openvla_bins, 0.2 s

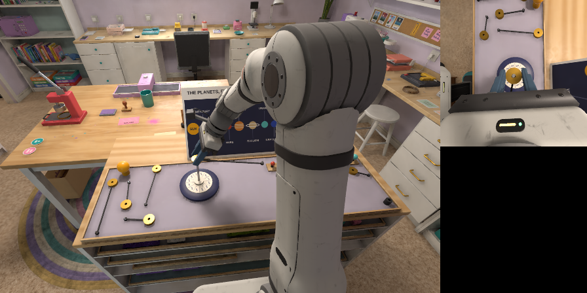R -80 37 700, -50 70 52, -17 -66 73, 34. Base. Camera 658, 0 -74 -67

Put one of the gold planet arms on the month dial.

128 129 129 128 128 128 0 128 128 128
